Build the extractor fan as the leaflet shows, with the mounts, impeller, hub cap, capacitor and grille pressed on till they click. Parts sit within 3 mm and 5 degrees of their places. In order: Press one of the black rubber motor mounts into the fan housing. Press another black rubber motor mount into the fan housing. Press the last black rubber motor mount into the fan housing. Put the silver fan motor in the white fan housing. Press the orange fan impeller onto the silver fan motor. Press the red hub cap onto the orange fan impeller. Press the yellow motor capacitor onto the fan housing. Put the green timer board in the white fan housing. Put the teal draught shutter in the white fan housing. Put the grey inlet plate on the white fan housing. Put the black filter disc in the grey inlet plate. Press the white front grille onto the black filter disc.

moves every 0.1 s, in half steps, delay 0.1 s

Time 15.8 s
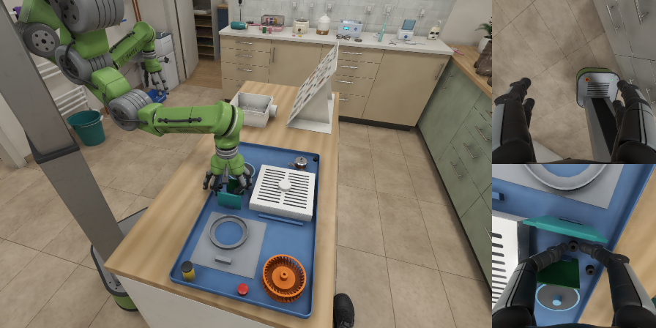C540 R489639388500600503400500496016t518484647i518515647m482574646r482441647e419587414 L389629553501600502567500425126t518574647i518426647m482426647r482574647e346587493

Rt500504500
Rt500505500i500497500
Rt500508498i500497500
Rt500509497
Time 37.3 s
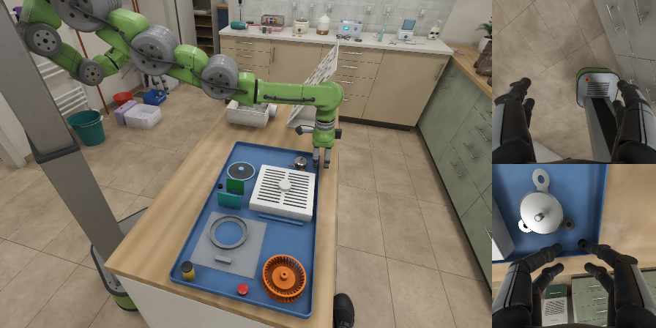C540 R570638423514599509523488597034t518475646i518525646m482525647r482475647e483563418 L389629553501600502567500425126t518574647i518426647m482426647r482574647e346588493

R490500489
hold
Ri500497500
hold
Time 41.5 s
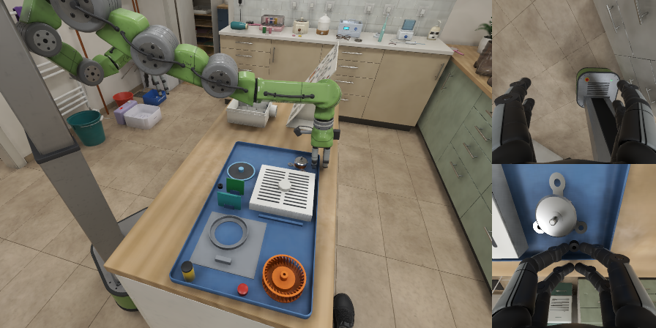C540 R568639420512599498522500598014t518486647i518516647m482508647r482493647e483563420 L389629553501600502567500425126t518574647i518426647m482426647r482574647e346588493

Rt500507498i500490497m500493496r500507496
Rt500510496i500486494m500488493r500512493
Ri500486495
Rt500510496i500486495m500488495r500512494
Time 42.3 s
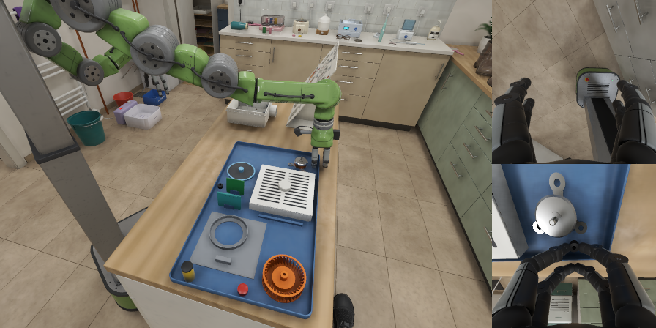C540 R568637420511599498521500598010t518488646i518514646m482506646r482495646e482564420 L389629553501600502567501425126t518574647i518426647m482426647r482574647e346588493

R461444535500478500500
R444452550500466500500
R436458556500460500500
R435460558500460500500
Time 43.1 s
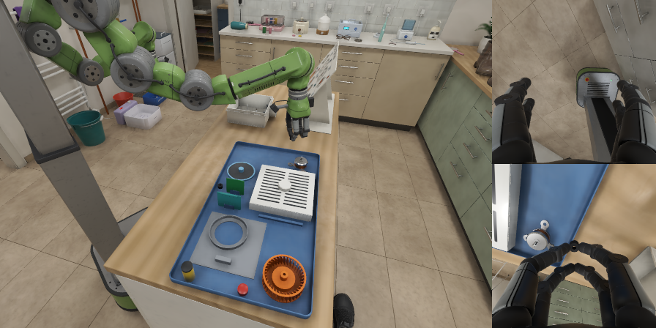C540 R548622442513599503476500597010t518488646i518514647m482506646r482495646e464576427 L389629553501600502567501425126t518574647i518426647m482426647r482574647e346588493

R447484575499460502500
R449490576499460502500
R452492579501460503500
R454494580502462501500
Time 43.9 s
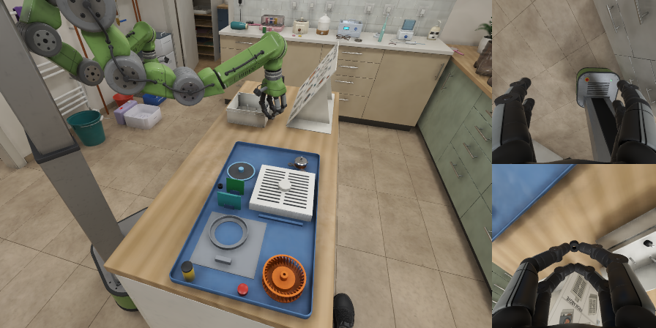C540 R527619477508599508426501567010t518488646i518514647m482506646r482495646e454578439 L389629553501600502567500425126t518574647i518426647m482426647r482574647e346588493

R462502582502462501500
R465504584500460500500
R470506585500460500500
R474508585502462501500
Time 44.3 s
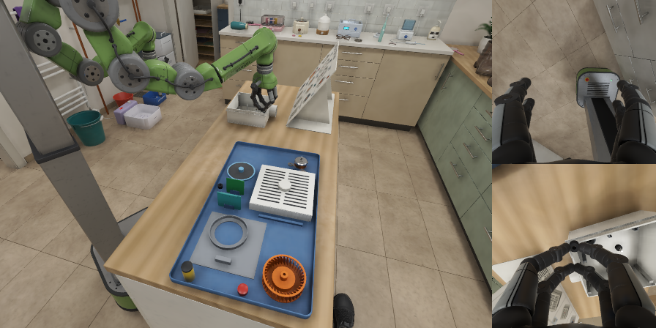C540 R520620496505599510410500544010t518488646i518514647m482506646r482495646e453576446 L389629553501600502567500425126t518574647i518426647m482426647r482574647e346588493

R478510586503462499500
R483512586503460499500
R484520585503462499500
R485528576501466498500
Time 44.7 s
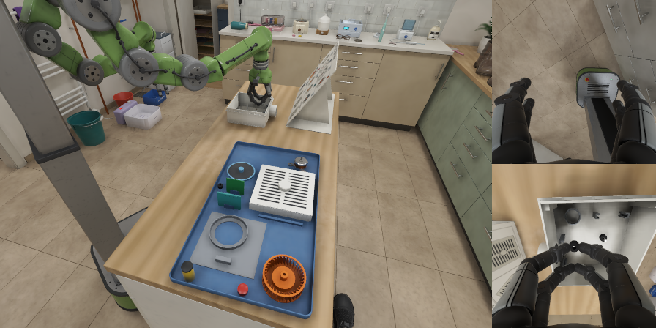C540 R517622512502599511402499520010t518488646i518514647m482506646r482495646e455573453 L389629554501600502567500425126t518574647i518426647m482426647r482574647e346588493

R487542551501478498500
R492548528
R496534507
R498512499
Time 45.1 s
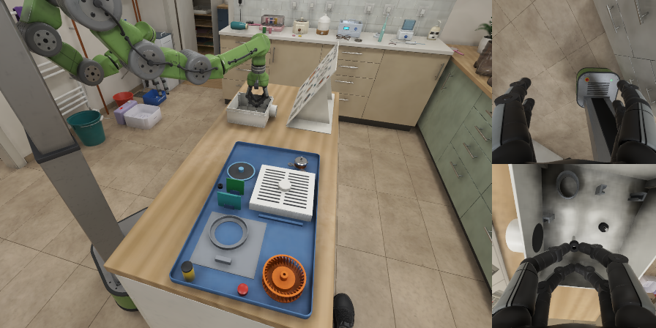C540 R514631522500599511400500507010t518488646i518514647m482506646r482495646e456571460 L389629554501600502567500425126t518574647i518426647m482426647r482574647e346588493

hold
hold
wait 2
R499500497
R500500496
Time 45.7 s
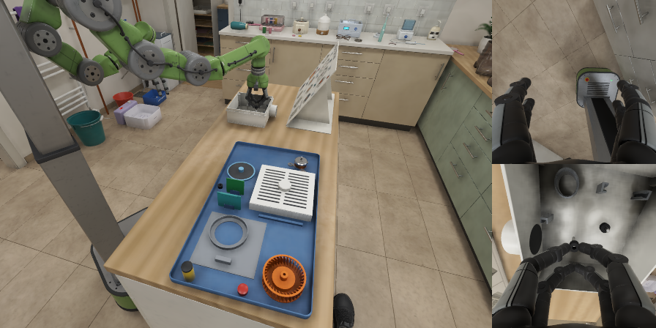C540 R514632522501599512400500508010t518488646i518514647m482506646r482495646e456572460 L389629554501600502567500425126t518574647i518426647m482426647r482574647e346588493

hold
hold
hold
R500500500
R499502502
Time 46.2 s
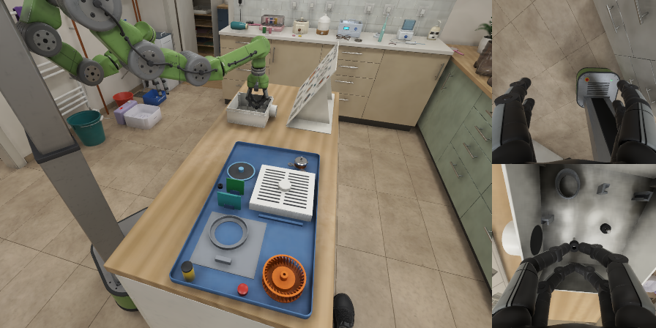C540 R514632521501599512400500508010t518488646i518514647m482506646r482495646e456572460 L389629554501600502567500425126t518574647i518426647m482426647r482574647e346588493

hold
hold
R498498499
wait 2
R498504499
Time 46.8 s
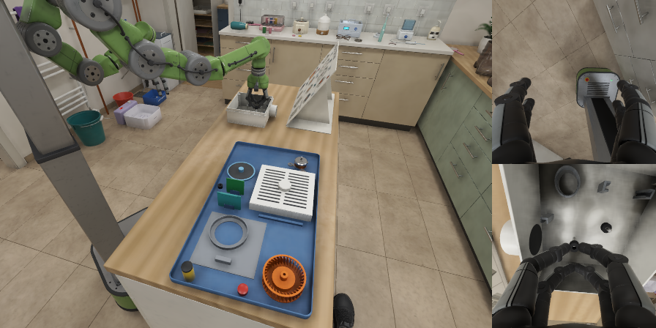C540 R514632522501599512400500508010t518488646i518514647m482506646r482495646e456572460 L389629554501600502567500425126t518574647i518426647m482426647r482574647e346588493

R497508501
R497514501
R500518500
R498522499
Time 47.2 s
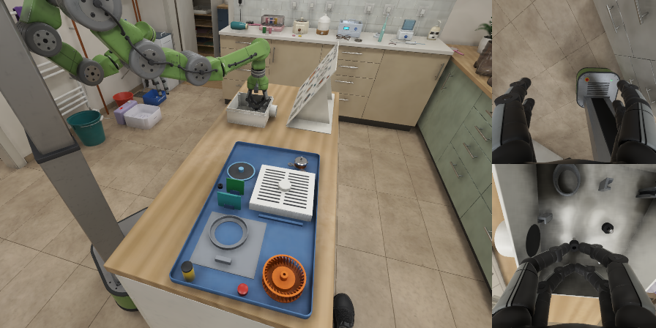C540 R514635522501599512400500508010t518488646i518514647m482506646r482495646e456572460 L389629554501600502567500425126t518574647i518426647m482426647r482574647e346588493

R498520499
R498516499
hold
hold
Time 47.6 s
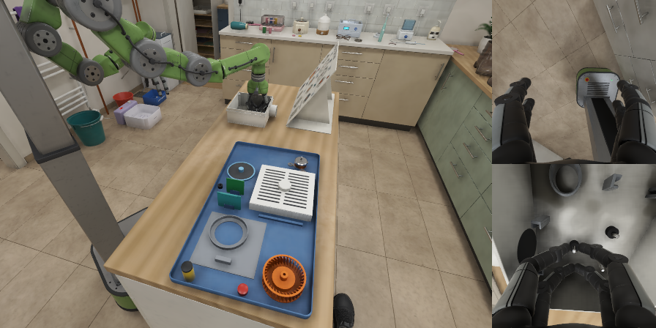C540 R515639522501599512400500508010t518488646i518514647m482506646r482495646e456572461 L389629554501600502567500425126t518574647i518426647m482426647r482574647e346588493

Rt500509497i500485494
Rt500507498i500489496m500491496r500509496
Rt500502499i500496499m500497499r500503499
Rt500500499i500501500m500501500r500499500
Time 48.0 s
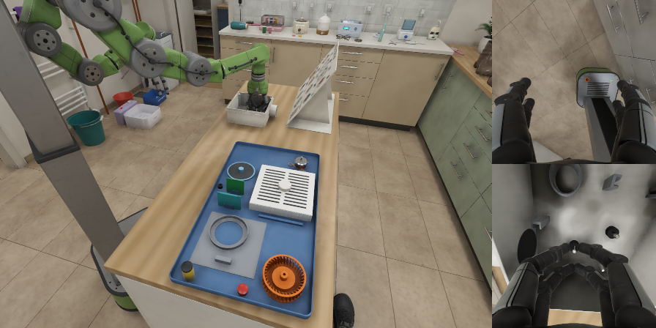C540 R515638522501599512400500508011t518487647i518514647m482506646r482495646e456573460 L389629554501600502567500425126t518574647i518426647m482426647r482574647e346588493

Rt500499500i500501500m500501500r500499500
Rt500498500i500502500m500502500r500498500
Rt500498500i500502500m500502500
Rt500495500i500505500m500507500r500494500
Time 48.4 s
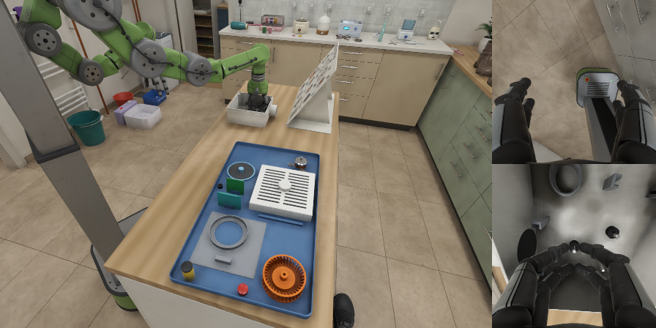C540 R515639522501599512400500508016t518485647i518516647m482508646r482492646e456573460 L389629554501600502567500425126t518574647i518426647m482426647r482574647e346588493

Rt500497500i500504500m500509500r500491500
Rt500499500i500502500
Rr500494500
R497496498i500498500
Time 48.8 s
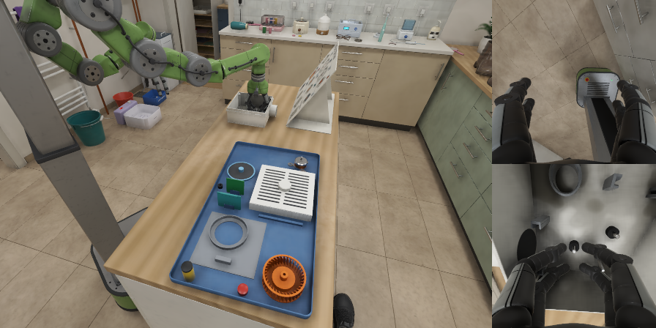C540 R515639522501599512400500508022t518482647i518520647m482517646r482484646e456573460 L389629554501600502567500425126t518574647i518426647m482426647r482574647e346588493

R497488498
R497480498
R497482498
hold
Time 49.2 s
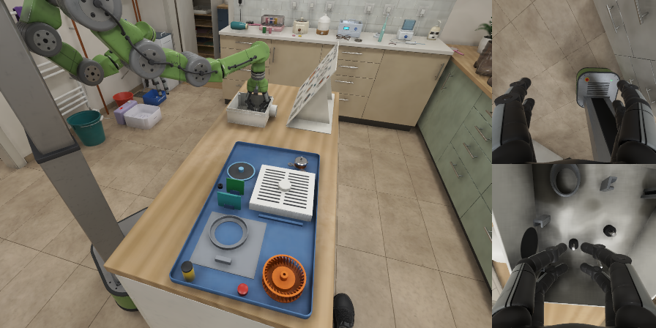C540 R514636522501599512400500508020t518482647i518518647m482517646r482482646e456573460 L389629554501600502567500425126t518574647i518426647m482426647r482574647e346588493

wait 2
R499498497t500506500i500494500m500495500r500504500
hold
Rr500504500
Rt500502499i500498499r500501499
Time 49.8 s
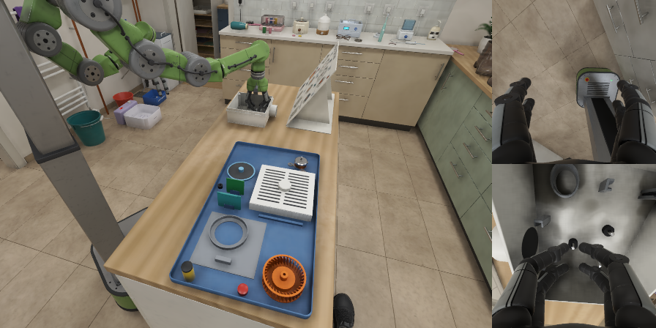C540 R514636522501599512400500508011t518487647i518514647m482514646r482485646e456573460 L389629554501600502567500425126t518574647i518426647m482426647r482574647e346588493

R498502499t500505498i500493497m500494498r500506498
R500510500t500501500i500499500m500499500r500502500
R498512499t500499501
R498508499i500502501
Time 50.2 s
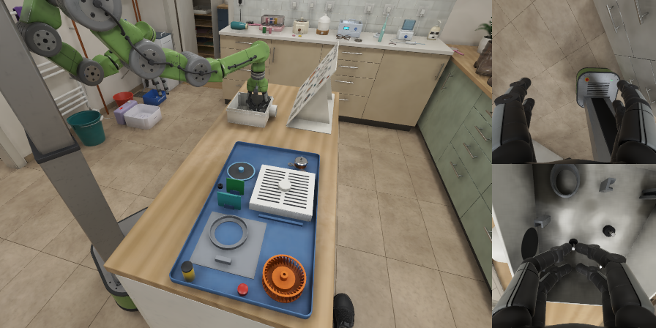C540 R514637522501599512400500508004t518490646i518510646m482510646r482489646e456573460 L389629554501600502567500425126t518574647i518426647m482426647r482574647e346588493

R498500499r500500501
R498490499t500499500
R498488499t500499500i500502501
R498490499
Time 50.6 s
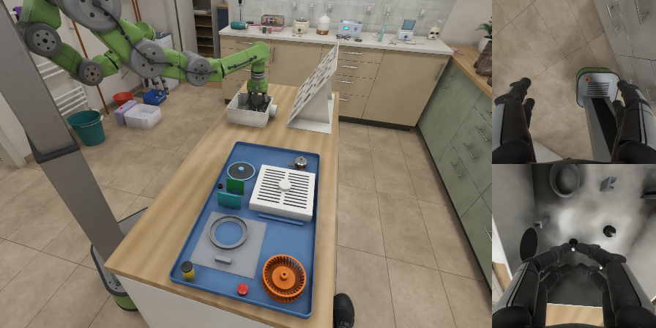C540 R514636522501599512400500508007t518488647i518511646m482511646r482488647e456572460 L389629554501600502567500425126t518574647i518426647m482426647r482574647e346588493

Ri500500501
Ri500499500
Ri500499500
R499498497t500495500i500505500m500506501r500495500
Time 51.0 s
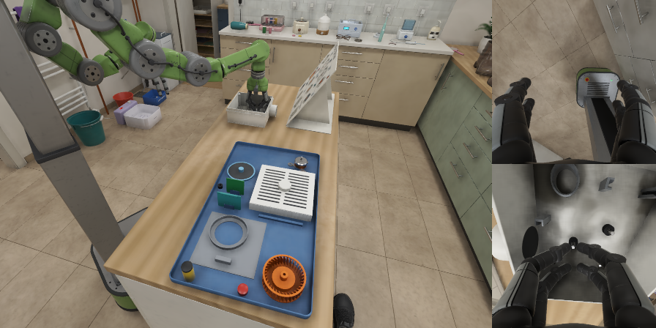C540 R514636522501599512400500508008t518488647i518512647m482511646r482488647e456572460 L389629554501600502567500425126t518574647i518426647m482426647r482574647e346588493

Rt500493500i500508500m500508501r500493500
Rm500507500
hold
hold
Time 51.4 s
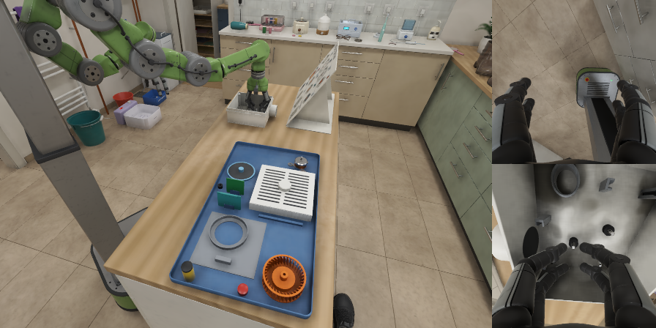C540 R514636522501599512400500508020t518482647i518518647m482518647r482483647e456572460 L389629554501600502567500425126t518574647i518426647m482426647r482574647e346588493

hold
R498484499
R498460499
R497436486500502500500
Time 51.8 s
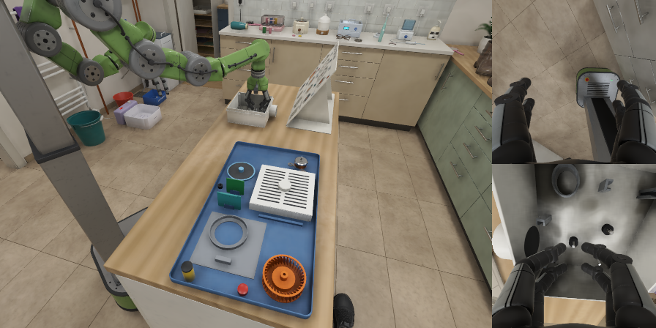C540 R514632522501599512400500508022t518481647i518519647m482519647r482481647e456572460 L389629554501600502567500425126t518574647i518426647m482426647r482574647e346588493

R493422462499506502500
R493430434499516502500
R491456406497530501500
R487480390496538502500
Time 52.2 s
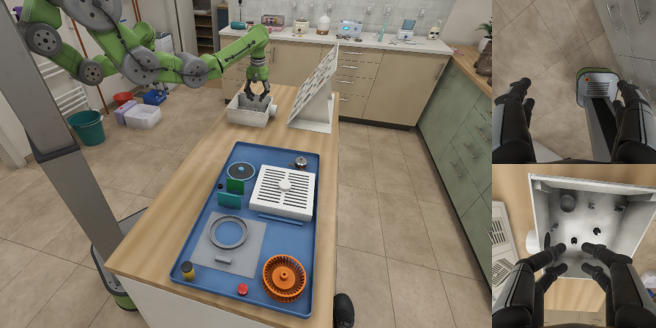C540 R513619511503599512402501519023t518481647i518519647m482519647r482481647e452574453 L388629554501600501567500425126t518574647i518426647m482426647r482574647e346588493

R489490384495540504500
R489494384495540504500
R489496384493540503500
R487496383493540503500
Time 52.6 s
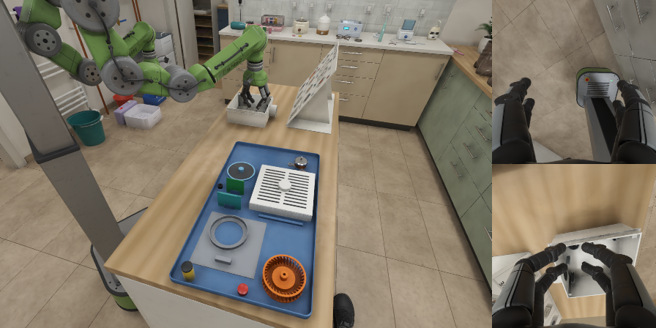C540 R512617490504599509410500543023t518481647i518519647m482519647r482481647e447578443 L389629553501600502567500425126t518574647i518426647m482426647r482574647e346588493

R490496382495540504500
R489496384495540504500
R487494383495540504500
R487494383495540504500
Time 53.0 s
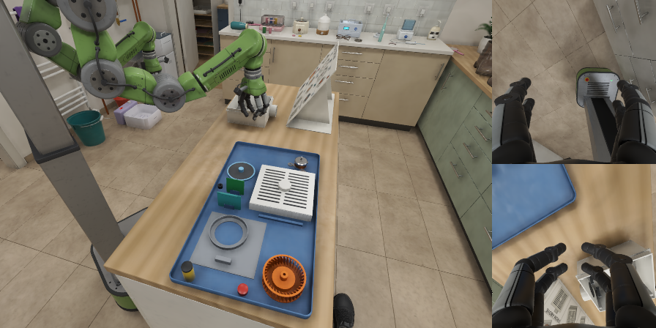C540 R510616466505600506425500566023t518481647i518519647m482519647r482481647e440581432 L389629553501600501567500425126t518574647i518426647m482426647r482574647e346588493

R487494383495540504500
R487496383497540505500
R486496384497540505500
R486496384497540505500
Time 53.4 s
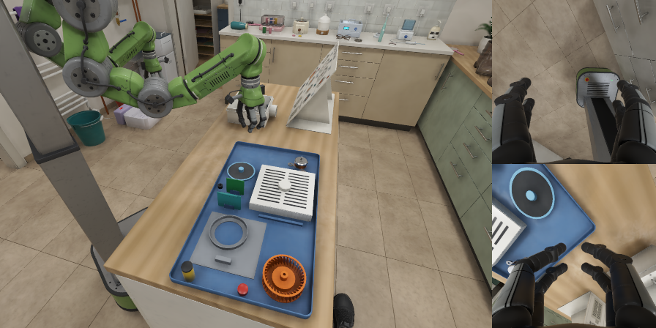C540 R507615442503600503446499584023t518481647i518519647m482519647r482481647e434581424 L389629553501600502567500425126t518574647i518426647m482426647r482574647e346588493

R486496384497540505500
R486498384497540505500
R487498383497540505500
R479502384497540505500
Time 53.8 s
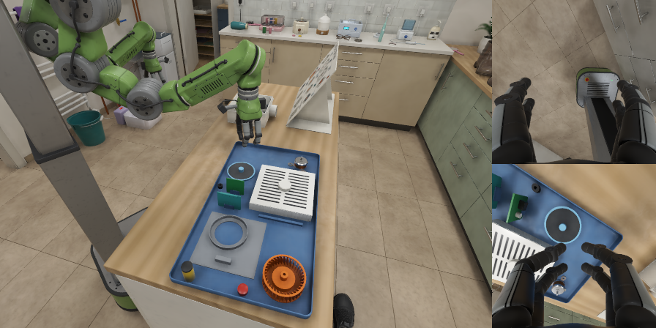C540 R505615415501600502475499597023t518481647i518519647m482519647r482481647e430579417 L389629553501600502567500425126t518574647i518426647m482426647r482574647e346588493

R469506388497540505500
R448516407497540505500
R422526433498540503500
R405542463498538503500
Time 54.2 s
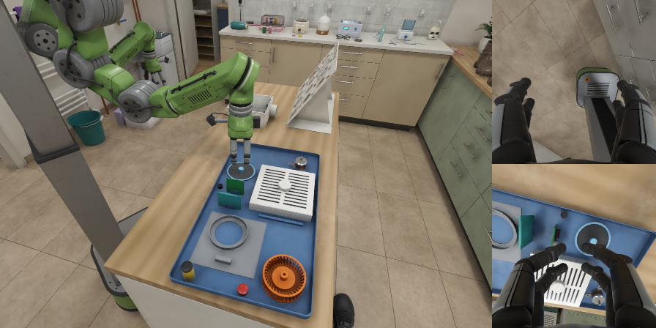C540 R497617397498600501500499600023t518481647i518519647m482519647r482481647e427580414 L389629553501600502567500425126t518574647i518426647m482426647r482574647e346588493

R404556484500536504500
R424566497500528504500
R456566498
R482552498
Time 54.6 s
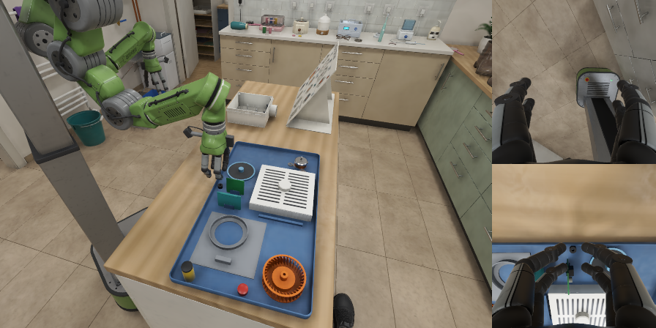C540 R480630394497600502522499598023t518481647i518519647m482519647r482481647e411590418 L388629554501600502567500425126t518574647i518426647m482426647r482574647e346588493

hold
R498508499
hold
hold
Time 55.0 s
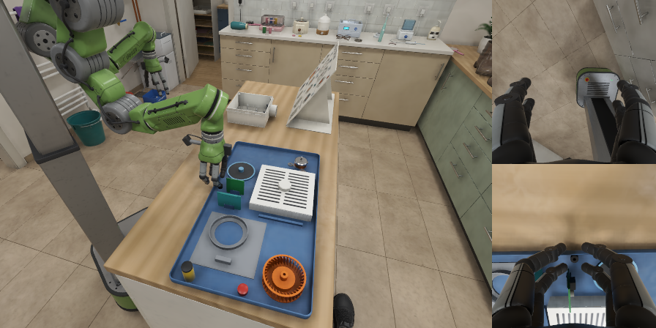C540 R479633393496600501522499598023t518481647i518519647m482519647r482481647e410592418 L389629553501600502567500425126t518574647i518426647m482426647r482574647e346588493

R497512501
R496526502e493506503
R499532502e492506502
R499526502
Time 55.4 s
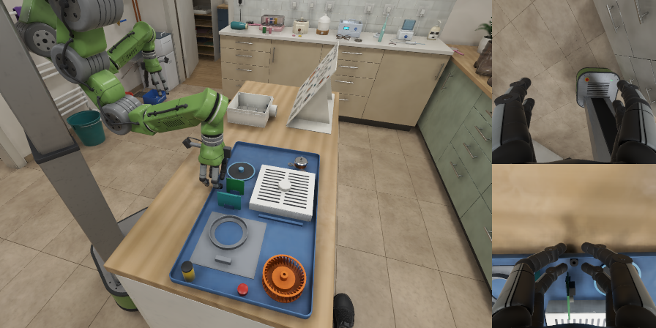C540 R479637394496600501522499598023t518481647i518519647m482519647r482481647e409593418 L389629553501600502567500425126t518574647i518426647m482426647r482574647e346588493

R498514499
hold
hold
Rr500499500
hold
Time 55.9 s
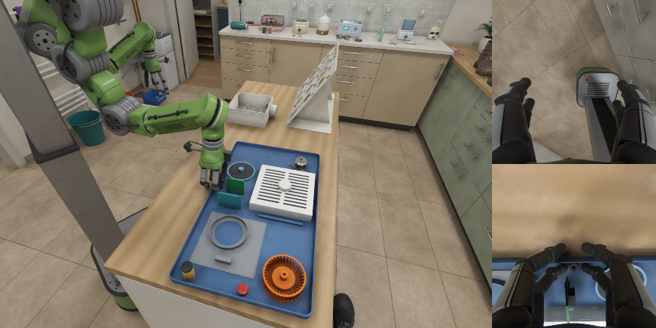C540 R479639394497600501522499598023t518481647i518519647m482519647r482481647e409594419 L389629553501600502567500425126t518574647i518426647m482426647r482574647e346588493

Rt500503500i500496500m500497500r500503500
Rt500505500i500494500m500495500r500505500
Rt500505500i500494500r500505500
Rt500505500i500494500m500495500r500505500
Rt500505500i500494500m500495500r500505500
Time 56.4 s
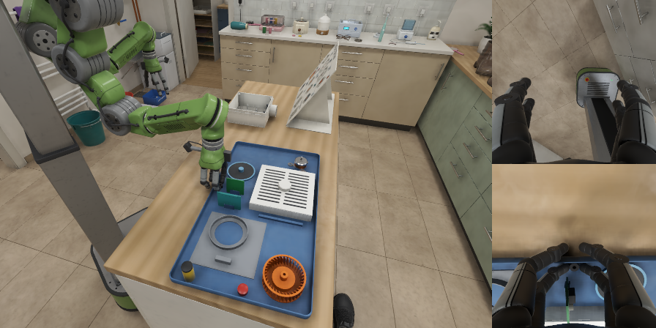C540 R479639394497600501522500598012t518486647i518514647m482515647r482485647e409594419 L389629553501600502567500425126t518574647i518426647m482426647r482574647e346588493

Rt500505500i500494500m500499500r500501500
Rt500505500i500494500m500500499
Rt500505500i500494499m500500499r500500499
Rt500502499i500496498m500495498r500505498
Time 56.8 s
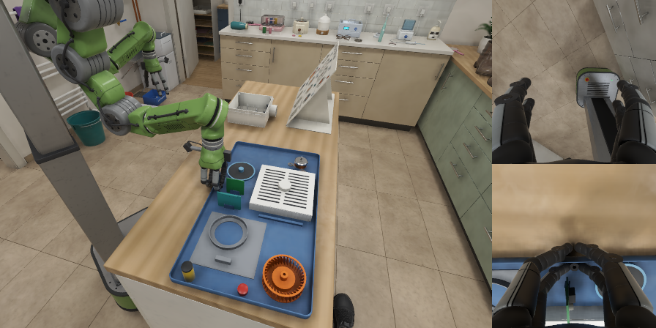C540 R479639394497600501522500598000t518492647i518507647m482515647r482486647e409594419 L389629553501600502567500425126t518574647i518426647m482426647r482574647e346588493

Rt500504498i500493496m500489497r500510497
Rt500507496i500488494m500485495r500515495
Rt500508496i500488494m500485494r500515494
hold
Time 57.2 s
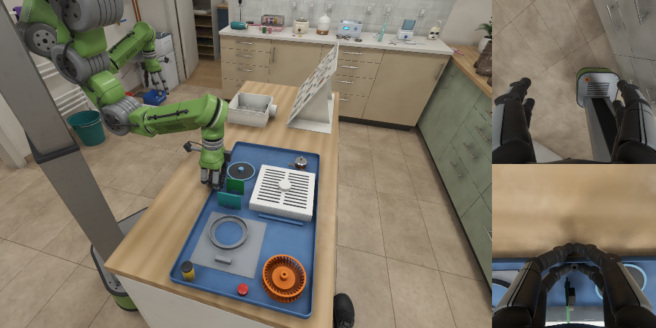C540 R479639394497600501522500598000t518494646i518505646m482514647r482487647e409594419 L389629553501600502567500425126t518574647i518426647m482426647r482574647e346588493

hold
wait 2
R498470499
R502440501
R519416500500498500500
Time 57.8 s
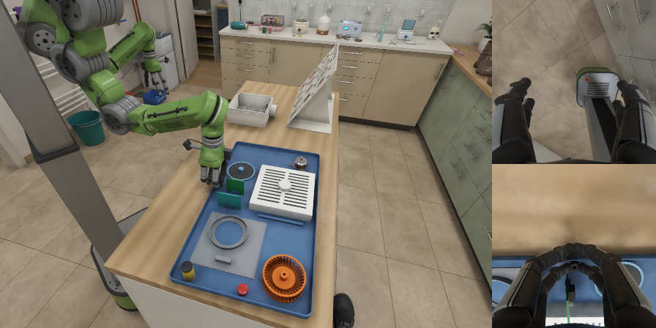C540 R479636394497600501522500598000t518494646i518505646m482513646r482487647e409593419 L389629553501600502567500425126t518574647i518426647m482426647r482574647e346588493

R539414499500492500500
R573436501500480500500
R595468511500470500500
R594488539500464500500
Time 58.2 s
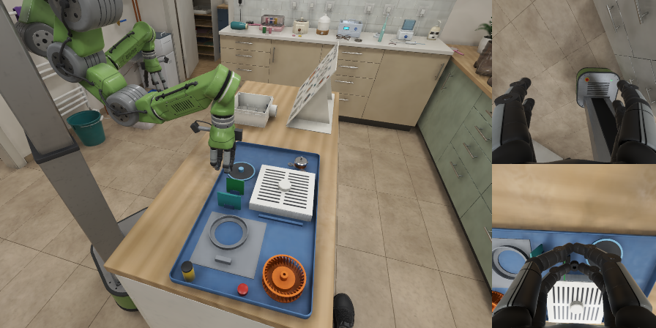C540 R490621394496600501513500599000t518494646i518505646m482513646r482487647e418584416 L388629554501600502567500425126t518574647i518426647m482426647r482574647e346588493

R575496569500464500500
R546498596500464500500
R520498610501464498500
R507498616502464497500
